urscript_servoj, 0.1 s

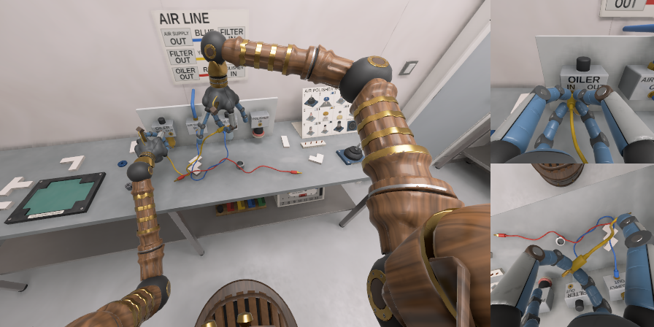R joints 25 104 -85 90 104 -95 36, 695 -21 270, 0 0 -100, 86 52 0, 10, tips 0 -13 162, 116 0 177, 0 16 162, -116 0 177. L joints 19 14 -13 115 8 -48 132, 852 314 153, 99 2 -17, 13 -70 70, 22, tips 0 15 177, 17 1 177, -1 -26 179, -20 2 178. Torso joints 305. Base. Camera 117 -13 670, 68 -11 -73, -17 -99 0
servoj([0.4285, 1.8115, -1.4840, 1.5787, 1.8088, -1.6526, 0.6294]) # right
rq_move(242) # right
set_thumb([0.000, -0.013, 0.162]) # right
set_index([0.116, 0.000, 0.177]) # right
set_middle([0.000, 0.016, 0.162]) # right
set_ring([-0.116, 0.000, 0.177]) # right
servoj([0.3345, 0.2419, -0.2236, 2.0118, 0.1450, -0.8400, 2.2974]) # left
rq_move(226) # left
set_thumb([0.000, 0.015, 0.177]) # left
set_index([0.017, 0.001, 0.177]) # left
set_middle([-0.001, -0.026, 0.179]) # left
set_ring([-0.020, 0.002, 0.178]) # left
set_torso([0.305])
set_base([0.000, 0.000, 0.0000])

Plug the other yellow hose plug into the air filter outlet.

rq_move(255) # right
set_thumb([0.000, 0.003, 0.149]) # right
set_index([0.115, 0.000, 0.177]) # right
set_middle([0.000, -0.010, 0.141]) # right
servoj([0.3325, 0.2452, -0.2195, 2.0529, 0.1427, -0.8851, 2.3029]) # left
rq_move(190) # left
set_thumb([0.000, 0.033, 0.179]) # left
set_index([0.035, 0.001, 0.179]) # left
set_middle([0.000, -0.042, 0.178]) # left
set_ring([-0.040, 0.000, 0.178]) # left
